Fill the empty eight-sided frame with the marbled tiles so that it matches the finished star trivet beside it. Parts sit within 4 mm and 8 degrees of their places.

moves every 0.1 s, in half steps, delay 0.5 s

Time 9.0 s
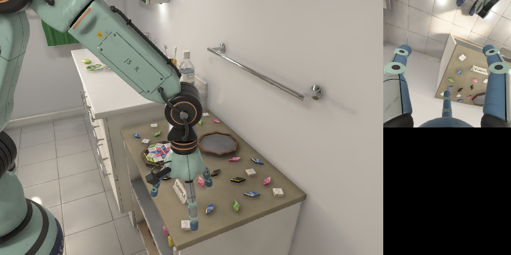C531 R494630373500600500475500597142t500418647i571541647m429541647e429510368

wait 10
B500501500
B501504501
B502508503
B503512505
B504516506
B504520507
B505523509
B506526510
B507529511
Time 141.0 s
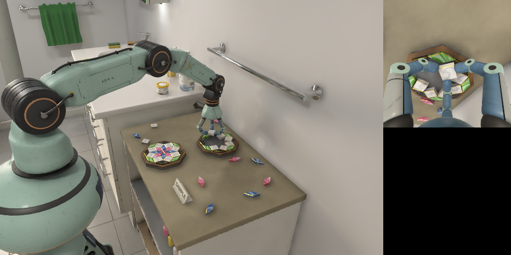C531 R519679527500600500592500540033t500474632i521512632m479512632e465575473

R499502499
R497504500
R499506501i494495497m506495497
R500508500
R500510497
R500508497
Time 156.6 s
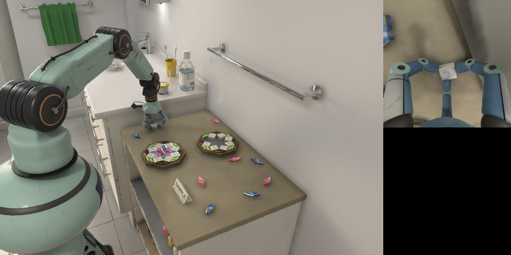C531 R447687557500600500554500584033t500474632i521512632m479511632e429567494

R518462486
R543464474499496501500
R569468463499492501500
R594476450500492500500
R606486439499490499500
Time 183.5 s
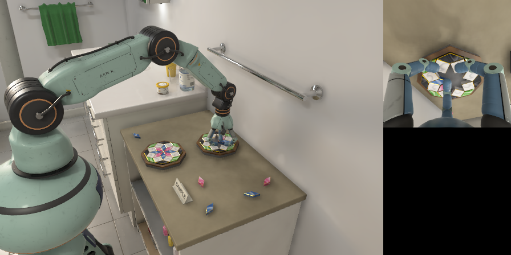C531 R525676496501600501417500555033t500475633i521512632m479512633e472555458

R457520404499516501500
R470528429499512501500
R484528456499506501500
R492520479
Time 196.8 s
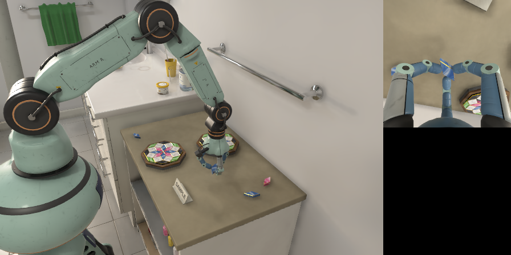C531 R519674463500600499470501595022t500481633i517510632m484508632e474541444

R516516590500486500500
R510518560503490500500i492494495m507500497
R506516529503494500500
R503512508
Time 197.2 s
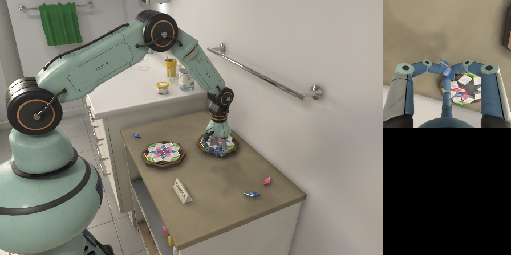C531 R524674491500600500456500590022t500481632i517510632m484508632e472554458

R500508500
R500504500501500499500
R501502499
hold
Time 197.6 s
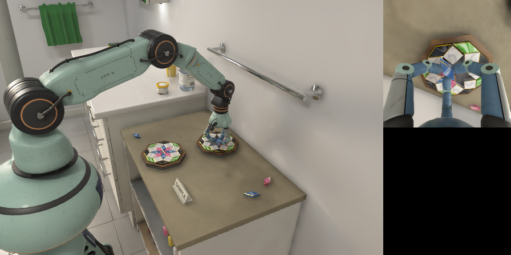C531 R526678509499600500447500585022t500481632i518510632m485508632e471566464

hold
hold
R500502500500502500500
R500504500500504500500
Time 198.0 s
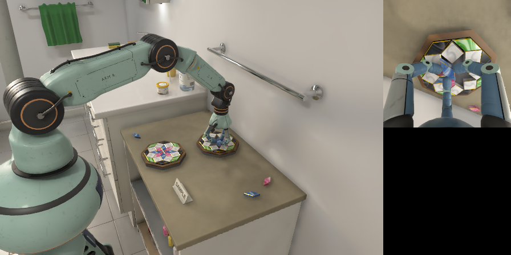C531 R527679509500600500447500585022t500481632i518510632m485508632e471567464

R500506500500504500500
R500508500
R500510500
R501508499m506501497
R500506497
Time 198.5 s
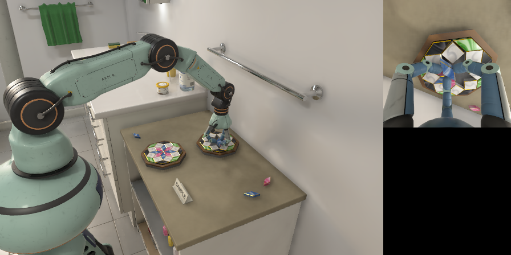C531 R527680509500600500448500585022t500481632i518510632m485508632e471567464

R498504496500502500500
R500502494
R500500494500502500500
hold
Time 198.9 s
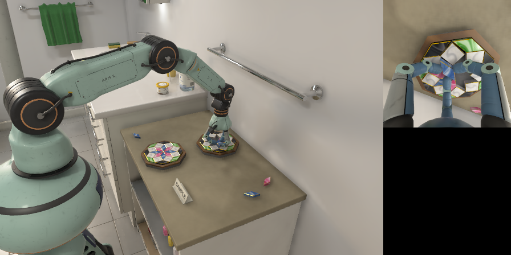C531 R527682509500600500449500586022t500481632i518510632m485508632e471569464

hold
Rt500503498i493495496m505501498
R500498500t500501499i497498499m502500499
Rt500499500i501500500m499501500
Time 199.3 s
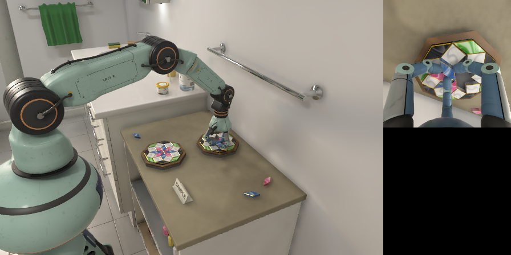C531 R527682508500600500450500586022t500481632i518510632m485509632e472568464

R500498500t500497500i503502500m497502500
R501492499t500496500i503502500m496502500
R504486496t500499500i501500500m499500500
R513480480500496500500t500497500i501501500m496502500
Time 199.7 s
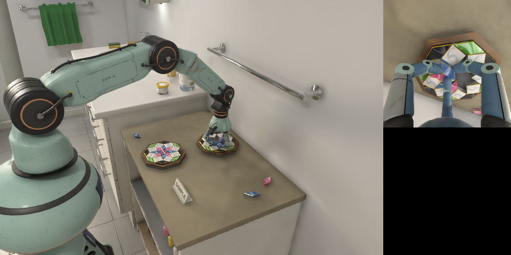C531 R527682508500600500450500587022t500481632i518510632m485509632e472568464

R528476458500492500500m497502501
R548480432500488500500
R564486415500484500500
R573490401500480500500
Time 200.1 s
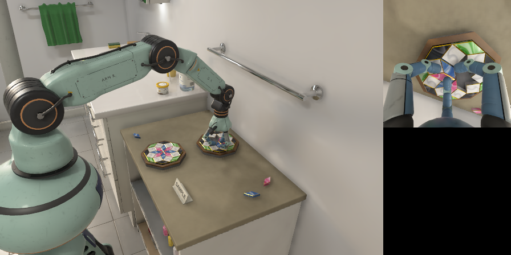C531 R527681508500600500450500587028t500478632i521512633m482510632e472567464

R575494393500478500500m499500500
R578502395499480499500
R580510400499480499500
R574516403499480499500
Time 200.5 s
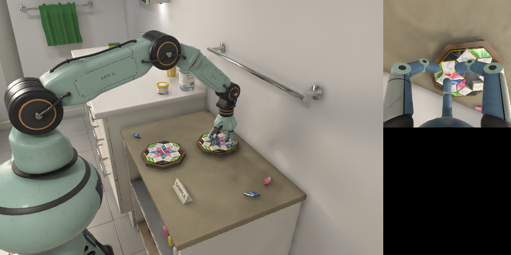C531 R535676496500600501444500583032t500475632i521512633m480512632e476564456

R562518410500482500500
R550524427500484500500
R537528447499488499500
R523524472
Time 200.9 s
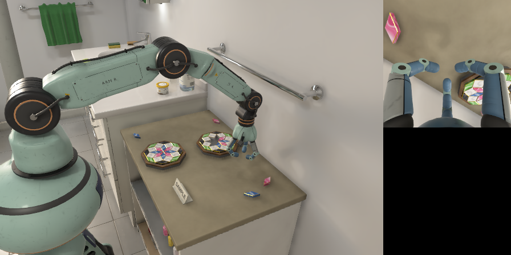C531 R552676474500600500431500573033t500475632i521512633m479512633e485570442

R511516491
hold
R501504501
hold
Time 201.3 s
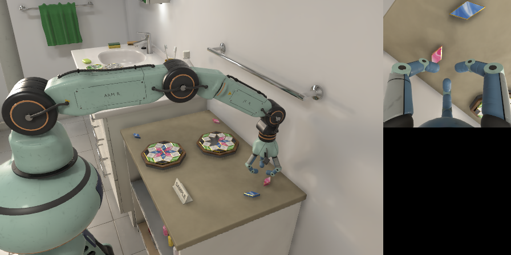C531 R565680456499600501422499563033t500475632i521512633m479512633e489584433

hold
hold
R500506503
R502512504500498500500
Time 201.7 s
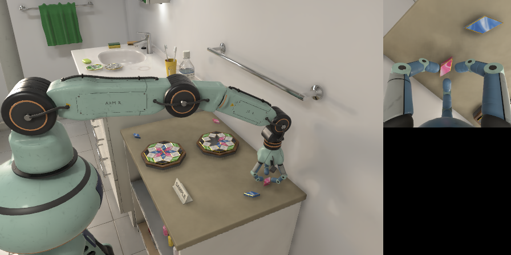C531 R567683453500600500422500562033t500475632i521512633m479512633e489589432

R503516503
R503516500
R501512499
R500506500
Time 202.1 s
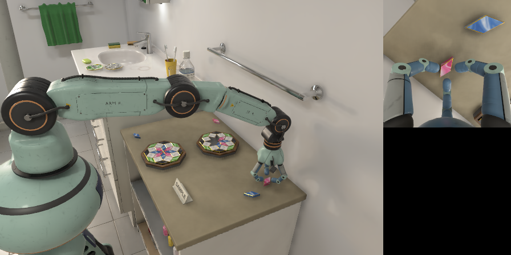C531 R567684453500600500422500562033t500475632i521512633m479512633e489590432

hold
R500502500
Rt500505500i496497500m504498500
hold
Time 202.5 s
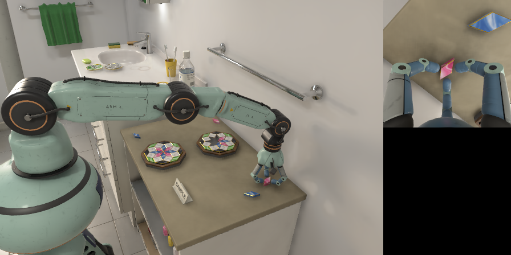C531 R568687454500600500421500561033t500475632i521512633m479512633e488596432

Ri496498500m504498500
Rt500503500i495498500m505498500
Rt500498500i499500499m501500499
Rt500501499i497498498m503498498
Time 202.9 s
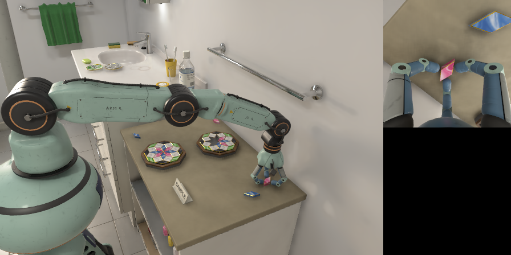C531 R568687454500600500421500561033t500475632i521512633m479512633e488596432

Rt500503498i495496496m505496496
Rt500505497i493495496m506496496
Rt500505497i494496496
R500498500t500506497i494495497m505495497
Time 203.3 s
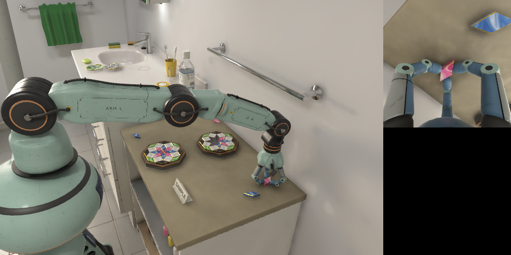C531 R568687454500600500421500561024t500479633i517510633m483510633e488596432

R500492500i496495497
R499484501i496494497
R495470506
R488460513500502500500
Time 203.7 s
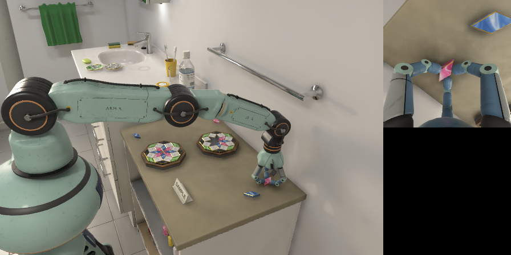C531 R568687454500600500421500561021t500479632i515510632m485510631e488596432

R469456534i497494496m503494497
R451460558500502500500
R436472580500504500500
R426486594500506500500
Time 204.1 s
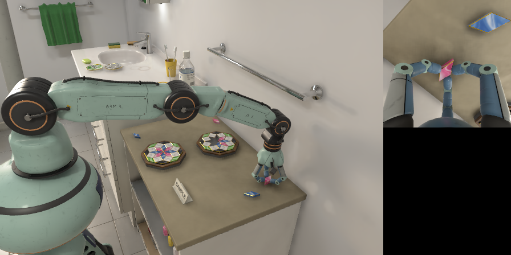C531 R567684454500600500421500561021t500479632i514510632m486510632e489590433

R420496603
R419502605500504503500
R416502602500506503500i498493497m502494497
R414500601501506501500
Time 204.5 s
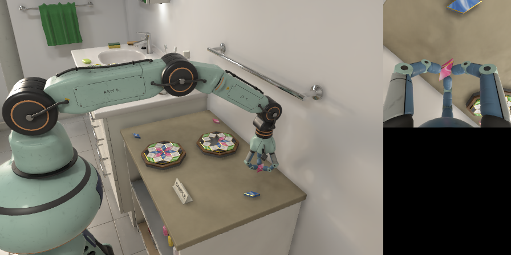C531 R557676466501600500422501563021t500479632i514509632m486509632e486571440

R416502596501504501500
R424506590500504500500
R438514571499504501500
R459520549
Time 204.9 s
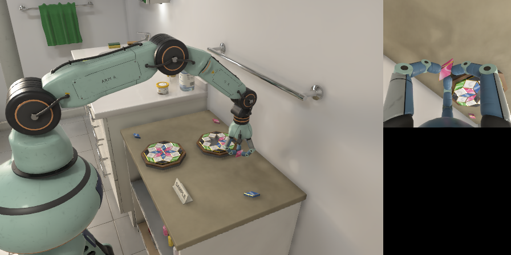C531 R539676489500600500425500566021t500479632i514509632m486509632e478563453

R480518525t500507496i498494498m501494498
R492510509
R497504503
R499502501
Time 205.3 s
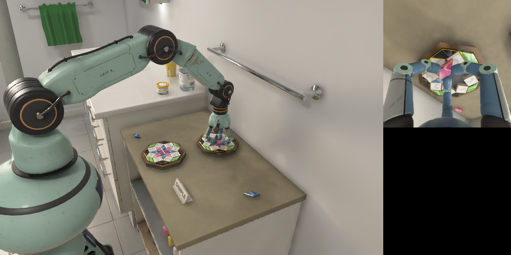C531 R523677508500600499427501569021t500478632i515508632m486509632e469561464

R500502500
hold
hold
hold
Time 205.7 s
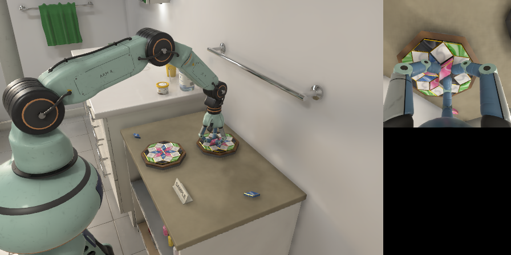C531 R520680511500600500428500569021t500478632i515508632m485509632e468563466

R500502500500504500500
R499504501500506500500
R499506501
R500506500
R501506499
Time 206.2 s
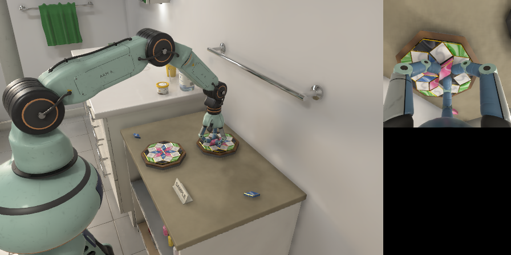C531 R520680511500600500427500569021t500478632i515508632m485509632e468563466

R501506499
hold
R499500499
R497498497
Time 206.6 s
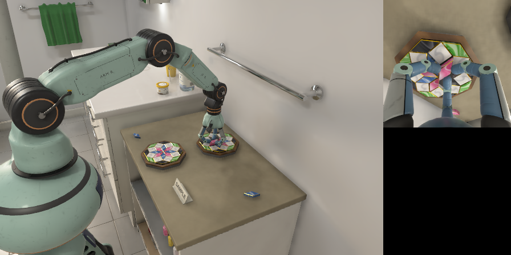C531 R519681511500600500429500571021t500478632i515508632m485509632e469564467

hold
R499500499
hold
hold
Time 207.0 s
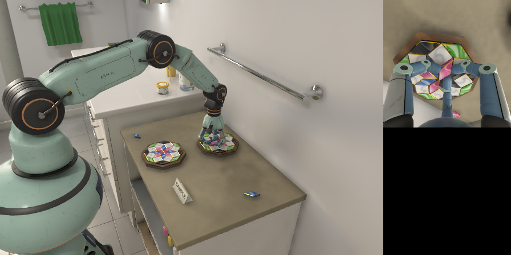C531 R520682511500600500429500571021t500478632i515508632m485509632e469565467

Rt500506497i498496498m502496498
R501498499t500502499i499498499m500498499
Rt500499500i501501500m499501500
Rt500496500i503502500m497502500
R496496502t500495500i505503500m495503500
R492488503500504500500t500497500i506503500m495503500
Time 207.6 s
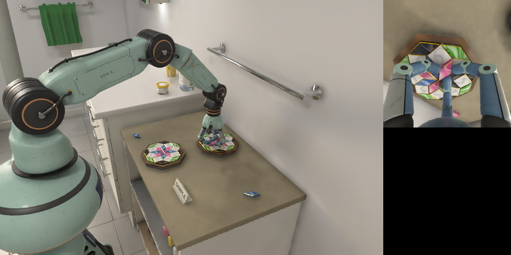C531 R519682511500600500429500571021t500478632i515508632m485509632e469564467

R475478510500512500500m496502500
R454472515500522500500t500501500i502501500
R426474522500536500500
R401482526500548500500t500501500
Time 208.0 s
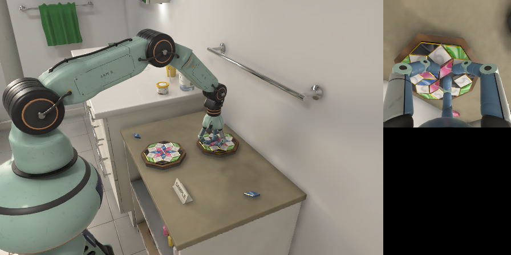C531 R519681511500600500429500571027t500475632i517510632m483511632e468563466

R385490531500554500500t500501500
R381498533500556500500
R380504534501558501500
R384506533500558503500
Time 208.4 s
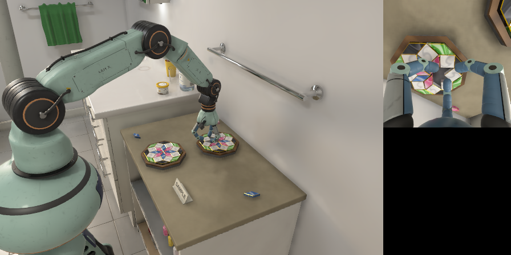C531 R509676514500600500442500582033t500475632i521512632m479513632e463555469

R381504530500558503500
R374500529500560500500
R371498532500560500500
R376500536500558503500
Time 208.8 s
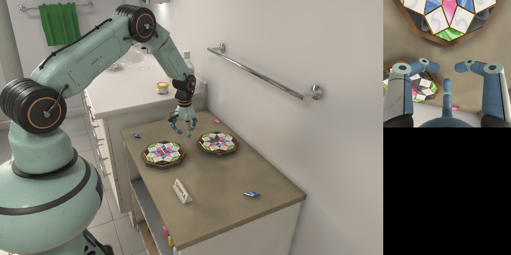C531 R483675521501600500482500598033t500475632i521512632m479513632e451546475

R387510535500556503500
R398520532501552501500
R419526527501542501500
R444528520500528503500
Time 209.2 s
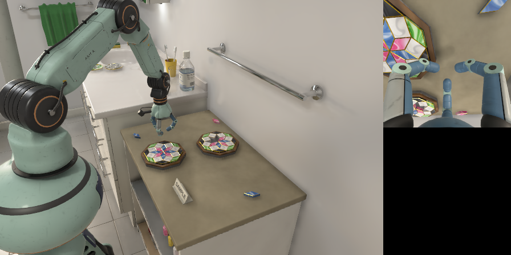C531 R455676527501600500526500596033t500475632i521512632m479513632e436541482

R472524510500514503500
R493516502500506500500
R501508499
R503504500
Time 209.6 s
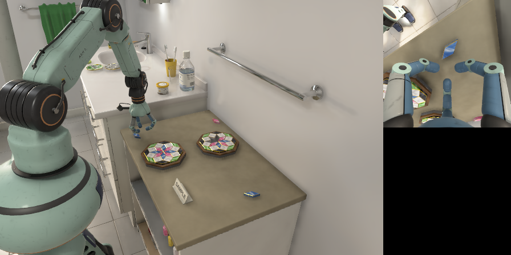C531 R433679534501600500560500580033t500475632i521512632m479513632e424544488

hold
R500502500
hold
R500500500
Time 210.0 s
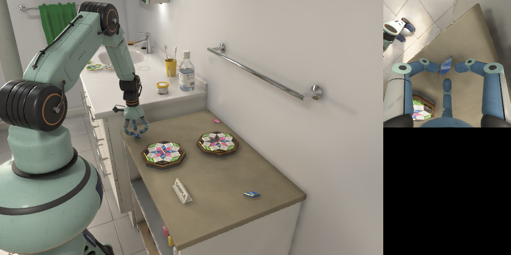C531 R430683535500600500566500575033t500475632i521512632m479513632e422547490

hold
R503506500500498500500
R501512499
R500514500500498500500
R500514500
R501512499
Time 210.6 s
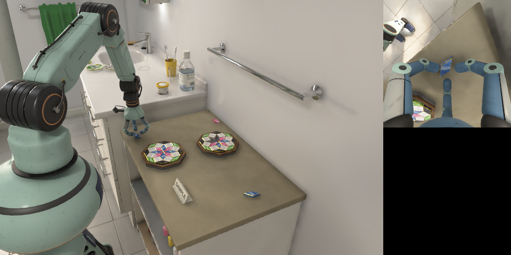C531 R430683535500600500566500576033t500475632i521512632m479513632e422547490

R501508499
hold
hold
Rt500505500i496498500m504498500
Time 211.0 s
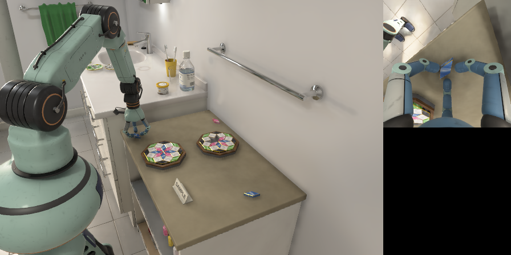C531 R430686535500600500564500576033t500475632i521512632m479513632e422549491

hold
Ri496498500m504497500
Rt500503500i496497500m504497500
Rt500499500i499499500m500499500
Rt500501499i497498498m503498498
